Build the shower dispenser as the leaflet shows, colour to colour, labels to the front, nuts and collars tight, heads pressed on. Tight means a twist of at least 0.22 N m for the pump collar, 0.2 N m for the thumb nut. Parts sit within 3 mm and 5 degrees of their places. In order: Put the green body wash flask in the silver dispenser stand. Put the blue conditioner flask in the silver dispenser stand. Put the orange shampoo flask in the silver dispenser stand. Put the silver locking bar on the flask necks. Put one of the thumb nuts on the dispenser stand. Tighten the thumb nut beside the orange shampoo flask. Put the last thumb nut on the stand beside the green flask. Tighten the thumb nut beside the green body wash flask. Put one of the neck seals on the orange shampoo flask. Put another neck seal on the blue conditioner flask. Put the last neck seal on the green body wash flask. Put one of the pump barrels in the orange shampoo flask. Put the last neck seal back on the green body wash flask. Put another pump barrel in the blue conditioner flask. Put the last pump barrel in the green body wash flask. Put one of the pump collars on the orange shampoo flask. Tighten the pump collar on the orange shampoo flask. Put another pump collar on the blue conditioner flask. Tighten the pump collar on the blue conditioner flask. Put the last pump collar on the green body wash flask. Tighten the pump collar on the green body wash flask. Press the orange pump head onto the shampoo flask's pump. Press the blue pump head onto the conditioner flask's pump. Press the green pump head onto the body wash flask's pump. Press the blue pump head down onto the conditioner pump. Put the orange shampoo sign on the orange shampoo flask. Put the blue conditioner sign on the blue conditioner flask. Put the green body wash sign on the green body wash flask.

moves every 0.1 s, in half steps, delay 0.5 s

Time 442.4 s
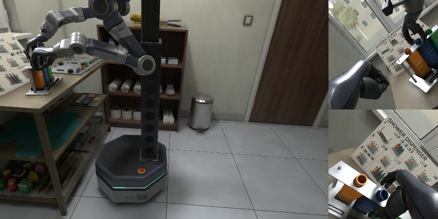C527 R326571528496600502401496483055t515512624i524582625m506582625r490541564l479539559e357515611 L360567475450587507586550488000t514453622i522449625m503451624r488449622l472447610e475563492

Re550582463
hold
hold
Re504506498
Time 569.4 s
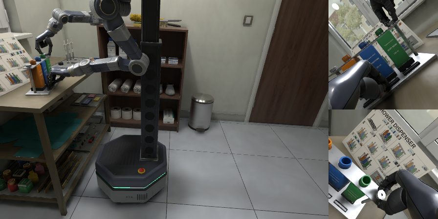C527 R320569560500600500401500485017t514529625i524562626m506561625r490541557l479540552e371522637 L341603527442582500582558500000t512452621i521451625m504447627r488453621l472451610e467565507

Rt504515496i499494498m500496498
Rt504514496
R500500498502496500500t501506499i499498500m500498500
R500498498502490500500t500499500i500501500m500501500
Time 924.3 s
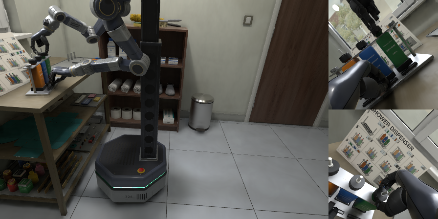C527 R323566546500600499400500507027t516526624i524569625m506568625r490543556l478541551e371546613 L343603528442581500581558500000t514452623i521445626m503449626r487453622l472451609e468565506

hold
R498502502500500500500t501513497i499493499m500495498
R496502500500496500500t500502500i500499500m500499500
R496500500500478500500t500499500i500501500m500501500e501496524 Li500505498
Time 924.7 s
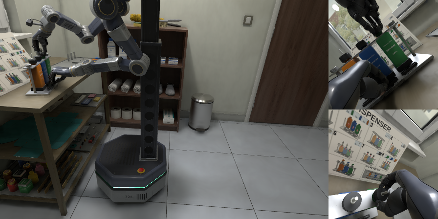C527 R323566546499600500411499546027t515526624i524569625m506568625r490543556l478541551e368545603 L343603528442581501581558500000t514452622i521445626m503449626r487453622l472451609e468565505

R496502500500440500500t500498500i500503500m500503500
R496502500500412500500t500498500i500504500m500504500
R500500502500400500500t499495500i500507500m500507500r500499501l500499501e529504583
R500498500500398500500t499493500m500507500r500500503l501498503
R500498500500398500500t499494500r500499504l500498505
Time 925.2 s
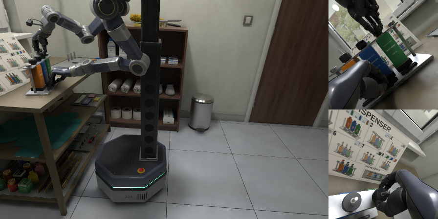C527 R323566546500600500411500545028t515525624i524569625m506568625r490543556l478541551e368545603 L343603528442581501581558500000t514452622i521445626m503448626r487453622l472451609e468565505

R502498498498398500500t500497500i499502500r500497505
R500498498498398500500r500498506
R498498498498398500500l501500502
R498498498498398500500l501500502
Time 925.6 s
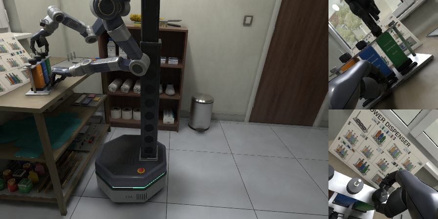C527 R322566547500600501402500479039t515520624i524575625m506574625r490543557l478541552e374546621 L343603528442581500581558500000t514452622i521445626m503448626r487453622l472451609e468566506

R500498498498398500500r500500502
R500498498498400498500l500500502e456458464
R500498496500400498500
R500498498500398500500
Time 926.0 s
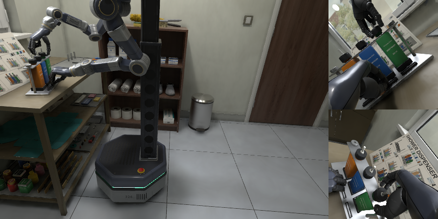C527 R323566547500600501444501417047t515516624i524578625m506578625r490540563l478539556e375542628 L343603528442581500581558500000t514452622i521445626m503449626r487453622l472451609e468565506

R500500498500398500500
R500500498500400500500
R500500498500416500500e470448423
R500500498500454500500
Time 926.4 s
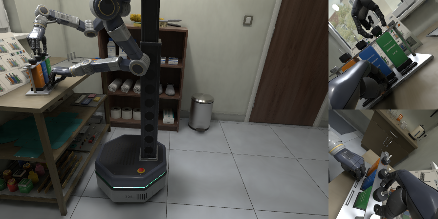C527 R322566547500600500517500402047t515515624i523578625m506578625r490540566l479539559e366533620 L343603528442581500581558500000t514452622i521445626m503449626r487453622l472451609e468565506

hold
hold
hold
hold
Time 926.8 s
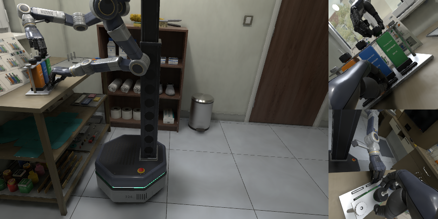C527 R323566546500600500580500440047t515515624i523578625m506578625r490540566l478539559e357522603 L343603528442581500581558500000t514452622i521445626m503449626r487453622l472451609e468565506

hold
R498502498
hold
hold
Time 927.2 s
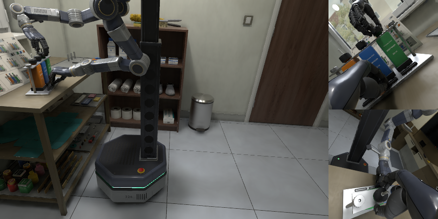C527 R323566546500600500587500451047t515515624i523578625m506578625r490540566l478539559e356521601 L343603528442581500581558500000t514452622i521445626m503449626r487453622l472451609e468565506

R502498498500502500500t500503500i500498500m500498500
R504498498500504500500t500511500i500489500m500490500
R502498498500510500500t500505500i500498500m500498500
R500498498500522500500t501515497i500493499m500493498r500500498l501500499
R500500500500552500500t500504500i500495500m500495500r500499500l500500501
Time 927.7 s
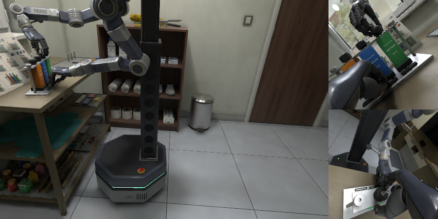C527 R322566546500600500587500451047t515515624i523578625m506578625r490540566l478539559e356521601 L343603528442581500581558500000t514452622i521445626m503449626r487453622l472451609e468565506

R502502500500582500500i500495500m500496500r500500501
R502502502500596502500t501506499i499497499m500499500r500500501l500500501e541550586
R500502500500598500500t503521494i499493498m500494497r500501498l501500498
R500502500498598500500t504531488i498488496m500489495r500500497
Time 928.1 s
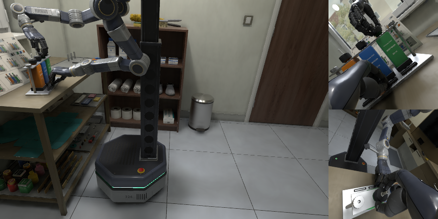C527 R322566546500600500582500443033t515524624i524572625m506572625r490540566l479539559e357523603 L343603528442581501581558500000t514452622i521445626m503449626r487453622l472451609e468565506

R500500498498598500500t504528489i498486496m500488495r500500497l501500497
R502500498500598500500t505529489i498483495m499485495r500500497l501500497e541530542
R502500498500598500500i498482495r500500497
R500500496500598500500r500500497l501500498
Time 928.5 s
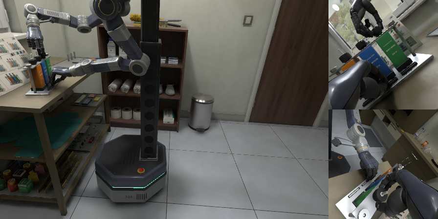C527 R322566546500600501528501404029t514526624i524571625m506570625r490540566l479539559e365533620 L343603528442581500581558500000t514452622i521445626m503449626r487453622l472451609e468565506

R500502496500598500500t504528490i497484496m500488496r500500497l500500498
R500502496500598500500t504526491i497485496m501490496l500500498
R498502496500598500500t503524492i498487497m501492497r500501497l500500498e481510454
R498502496502600500500t503521493i498488497l500501498
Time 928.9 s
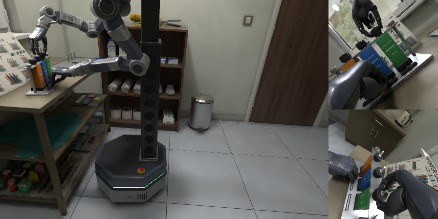C527 R323566546500600500456500410027t515528624i524571625m505568624r490540562l479539556e374541629 L343603528442581500581558500000t514452622i521445626m503449626r487453622l472451609e468565506

R498502496502600500500t503520494i498489498m500494498
R496502496502600500500t504519495i498490498r500501499e467492415
R496502496502592500500t504519495i499491498m500495499l500501499
R496502498502558500500i499492498r499501499
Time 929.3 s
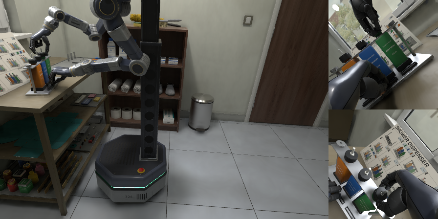C527 R323566546500600499407500464027t515527624i524570625m506568624r490540559l479539553e374544624 L343603528442581500581558500000t514452622i521445626m503448626r487453622l472451609e468565506

R498502498t505519495r499501499l500501499
R496502498502504500500
Rt506519495r500501499
Rt505515497i499494499m500496499
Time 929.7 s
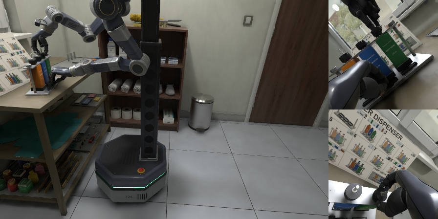C527 R323566546500600499406500535028t514525624i524569625m506567624r490541557l479540552e368544607 L343603528442581500581558500000t514452622i521445626m503449626r487453622l472451609e468565506

R496502498502496498500t501505499i500498500m500499500
R496502498502486498500t500499500i500501500m500501500r500499500
R496502498502454500500t500498500i500502500m500503500e507500544
R498502498502420500500t500498500i500504500m500504500
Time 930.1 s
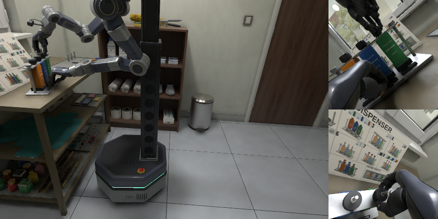C527 R323566546499600499410500543028t514525624i524569625m506568625r490542556l478541551e367544604 L343603528442581500581558500000t514452622i521445626m503448626r487453622l472451609e468565506

R500502502502404498500t500497500i500505500m500504500
R502502502502400498500t501493500i500507500m500507500r500500503l501498502e530498579
R502502500502398498500t501494500m501506500r500499504l501498505
R500502500500398500500r500499507l500499504
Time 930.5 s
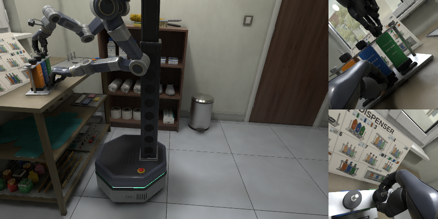C527 R322566546499600499404499528032t513522624i524570625m505569625r490542556l478541551e368544609 L343603528442581501581558500000t514452622i521445626m503449626r487453622l472451609e468565506

R500502500500400500500t501499500l500499503
R500500500500400498500r500500504l500501503
R498500498500400498500r500500502
R498498498498400498500r500500502l500500503
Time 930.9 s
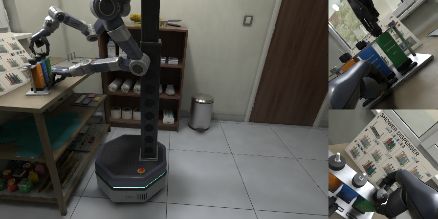C527 R323566546500600501406500465042t514518624i524576625m505575625r490541557l479540552e372544621 L343603528442581500581558500000t514452622i521445626m503449626r487453622l472451609e468565506

R500498498498400498500r500500502
R500498498500400498500e453456451
R500500498500400500500
R500498498500400500500l501500501
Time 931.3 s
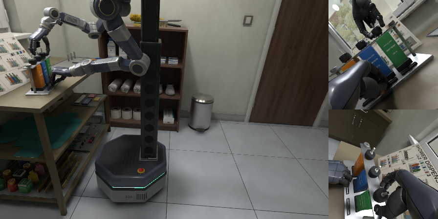C527 R323567546500600501465501406047t515516624i524578625m506578625r490540564l478540557e373539629 L343603528442581500581558500000t514452622i521445626m503449626r487453622l472451609e468565506

R500498498500400500500
R500498496500408500500e465444413
R500500498500444500500
R500500500500480500500
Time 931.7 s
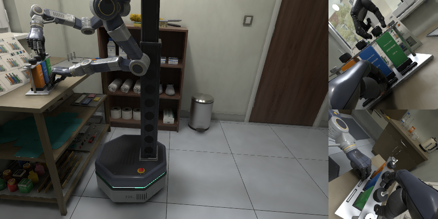C527 R323567546500600501539501408047t515516624i524578625m506578625r490540566l478539559e364531619 L343603528442581500581558500000t514452622i521445626m503449626r487453622l472451609e468565506

hold
hold
R500500500502504500500t500504500i500496500m500496500
R500500498502506500500t500512500i500489500m500489500
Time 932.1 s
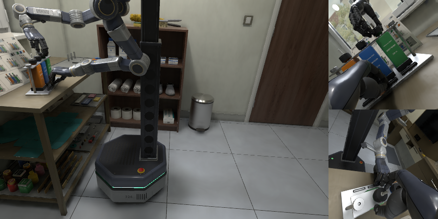C527 R322566546500600500585500448047t515516624i524578625m506578625r490540566l479539560e356521602 L343603528442581501581558500000t514452622i521445626m503449626r487453622l472451609e468565506

R500500498500510502500t501509499i499496500m500497500r500500499l500500499
R500500500500522502500t500501500i500498500m500499500r500499500l500499500
R500500500500552500500t500501500i500498500m500499500
R500500500500582500500t501513497i499490498m500492498r500500498l500500499
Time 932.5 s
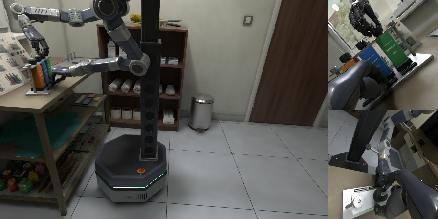C527 R323566546500600500586500449046t515516624i524577625m506577625r490540566l479539560e356521602 L343603528442581500581558500000t514452622i521445626m503449626r487453622l472451609e468565506

R500500500498596500500t502525493i498486497m499487496r500500497l501500497e541548586
R502500500498598500500t504532488i498483495m499484494r500500497
R502500500500598500500r500500497l501501497
R500500500500598500500i498482495r500500497
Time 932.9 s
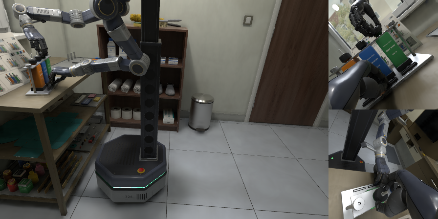C527 R322567546500600501573501431034t515523624i524571626m506572625r490540566l479539560e358524608 L343603528442581501581558500000t514452622i521445626m503449626r487453622l472451609e468565506

R500500498498598500500t504529490i498483495m500486495r500500497l500500498e539526544
R502500498500598500500t504526491i498484495r500500497l500500498
R502500498500598500500t503523492i498486496m500488496l500500498
R500500498500598500500t503520494i497488497m500490497r500501497l500501498
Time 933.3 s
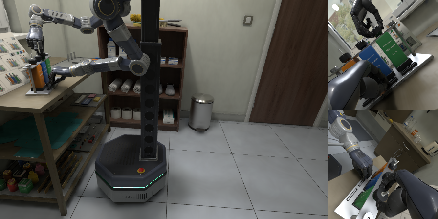C527 R322567546500600501508501400027t514526624i524569625m506569624r490540563l479539557e368535625 L343603528442581500581558500000t514452622i521445626m503449626r487453622l472451609e468565506

R500500496500598500500t503518495i498489497m500491497l500501498
R500500496500600500500t503517496i498490498m500492498
R500500498500600500500t503516496r499501499l500501499
R498500498502598500500i498491498l500501499e468498423
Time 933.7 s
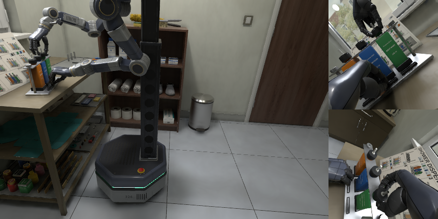C527 R323567546500600501438500421027t514526624i525568625m506568625r490540559l479540554e374540631 L343603528442581500581558500000t514452622i521445626m503449626r487453622l472451609e468566506

R498500498502600500500m499493498r500501499
R498500498502594500500t503516496r500502499
R500500498502558500500i499492498
R500500500504520500500t504516496m500494498
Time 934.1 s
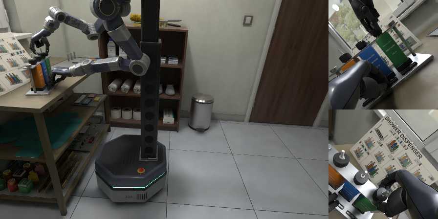C527 R323567546500600499401500484028t514525624i524568626m507568625r490541557l478541552e371543621 L343603528442581500581558500000t514452622i521445626m503449626r487453622l472451609e468565506

Rt504515496
hold
Rt502512497i499494498m500496498
R498500498500496500500t500504500i500498500m500499500
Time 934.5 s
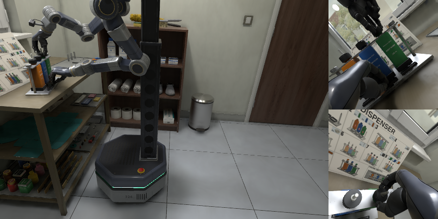C527 R323567546499600499410500544028t514525624i524568626m506568625r490542556l478541551e367543605 L343603528442581501581558500000t514452622i521445626m503449626r487453622l472451609e468565506

R498500498500486500500t500499500i500501500m500501500e497494514
R498500498502452500500t500498500i500502500m500503500
R498500498502418498500t500498500i500504500m500504500
R502502500500402498500t500497500i500505500m500505500e529502587
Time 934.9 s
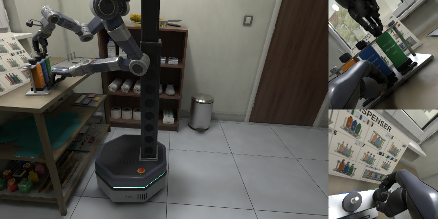C527 R323567546500600500411500545029t515524624i524568625m506568625r490543556l478541551e366543604 L343603528442581500581558500000t514452622i521445626m503449626r487453622l472451609e468565506

R502502502500398500500t500493500i500508500m500507500r500500503l500500503
R502500502500396500500m500506500r500499504l500499503
R502500500498396498500t500497500r500498507l501498506e524486560
R500498498498400498500i500501500
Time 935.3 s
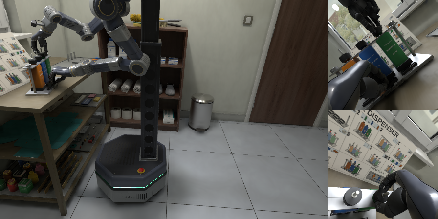C527 R322567546500600501401500512034t515521624i524570626m506570625r490543556l478541551e368542613 L343603528442581501581558500000t514452622i521445626m503449626r487453622l472451609e468565506

R498498498498402500500r500500503l500500503
R498500498498402500500r500500502l500500502
R498500498500402498500r500500502
R500500498500402498500
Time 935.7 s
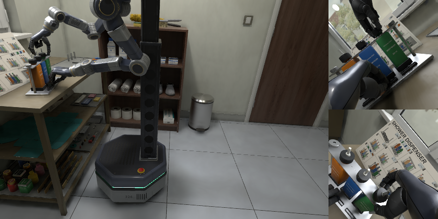C527 R323567546500600501421501439047t515515624i524578626m506577625r490542560l478540555e374541629 L343603528442581500581558500000t514452622i521445626m503449626r487453622l472451609e468565506

R502500496498400498500l500500501
R502500496498398500500r500499501
R500498498500398500500e449448421
R500498498500398500500
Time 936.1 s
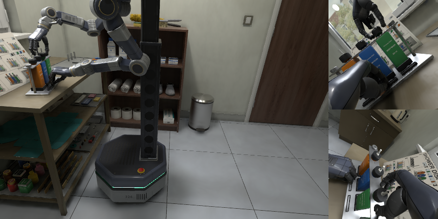C527 R322567546499600501474501403047t515516624i524578626m506578625r490541564l478540558e373537630 L343603528442581500581558500000t514452622i521445626m503449626r487453622l472451609e468565506

R500498498500402500500
R500498498500434500500
R500500498502474500500
hold
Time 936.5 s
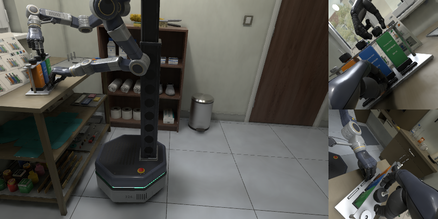C527 R323567546500600500556500417047t515516624i524578626m506578625r490540566l478540559e361527614 L343603528442581500581558500000t514452622i521445626m503449626r487453622l472451609e468565506

hold
R502502502500502502500t500503500i500497500m500498500
R502502502500504502500t500511500i500489500m500489500
R500502500500510500500t500505500i500497500m500498500
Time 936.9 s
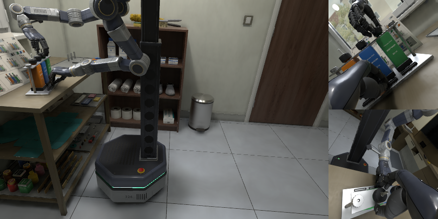C527 R323566546500600500589499454047t515516624i524578626m506578625r490540566l478540559e356520600 L343603528442581501581558500000t514452622i521445626m503449626r487453622l472451609e468565506

R500500500500522500500t501516497i499493498m500493498r500501498l501500498e503504524
R500500500500552500500t500504500i500496500m500495500r500501500l501499500
R500502500500582500500t500499500m500496500r500500501
R500500500500596500500t502507498i500497499m500497499r500500501e539548588
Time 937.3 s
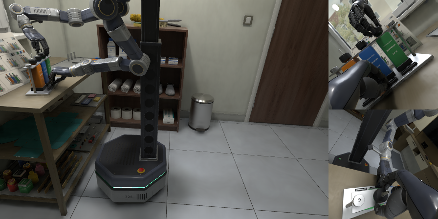C527 R323567546500600500588500453040t515519625i524574626m506575625r490540566l478540559e356521601 L343603528442581500581558500000t514452622i521445626m503449626r487453622l472451609e468565506

R500500500500598500500t503522494i498492498m500493497r500500497l500501498
R500500500498598502500t504531489i498489496m500489495r500500497l501500497
R500500498498598502500i498486496m500487495r500500497l501500497e549534563
R500500498498598500500r500500497l501500498
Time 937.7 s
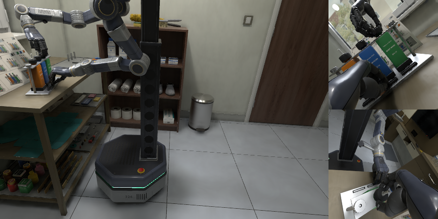C527 R323567546500600501565501424030t514524624i524569626m506570625r490541566l479539559e359526612 L343603528442581501581558500000t514452622i521445626m503449626r487453622l472451609e468565506

R500500498500598500500t503526490m499487495l500500498
R500500498500596500500t503525491i498486496r500500497l500500498
R500500498498596500500t503523492i498488497m499489496r500500497l500500498
R498500498500596500500t503521493m500490496l500501498
